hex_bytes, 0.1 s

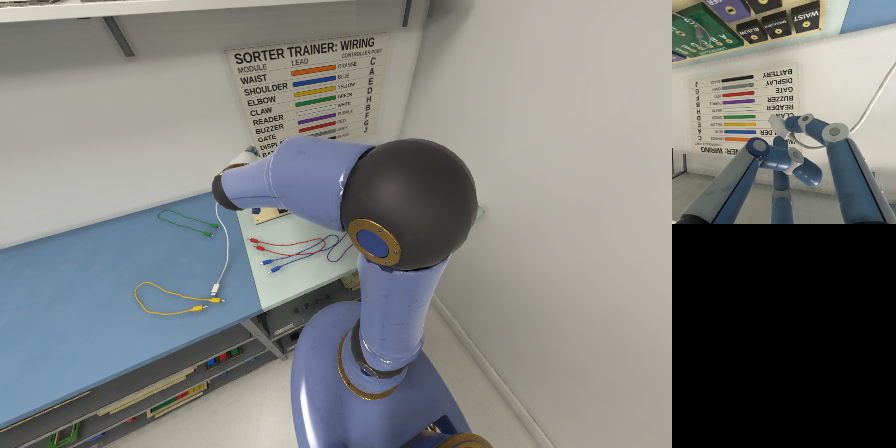R -221 372 525, -17 42 89, -87 -49 7, 22, tips 0 28 101, 13 2 144, -14 3 145. Base. Camera 654, 0 77 64, 100 0 0

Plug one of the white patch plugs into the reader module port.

7D07958878278578D7F42800800800800800800800800800800800800
